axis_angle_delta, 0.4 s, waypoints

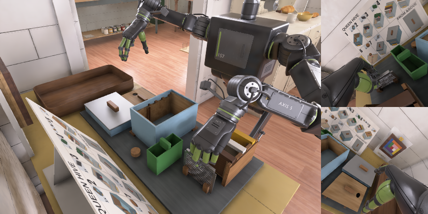R 440 -248 240, 0 0 -100, 100 0 0, 96, tips 15 -12 123, 23 106 124, 6 106 125, -10 40 66, -21 39 60. L 579 238 111, 6 0 -100, -100 0 -6, 4, tips 15 -35 124, 24 -54 126, 6 -55 125, -10 -40 65, -22 -39 59. Base. Camera 909 446 549, -54 -62 -57, -75 66 0

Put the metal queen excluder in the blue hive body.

right position: 0.0 0.0 0.0; thumb: 0.0 0.0 0.0; index: 0.0 0.0 0.0; ring: 0.0 0.0 0.0; little: 0.0 0.0 0.0
left position: 0.0 0.0 2.0; gripper: 0.0; thumb: 0.1 -1.3 -0.4; index: -0.2 0.8 -0.3; middle: 0.0 0.5 -0.2; ring: 0.0 0.0 -0.4; little: 0.1 -0.1 -0.4
base: 0.0 0.0 0.0
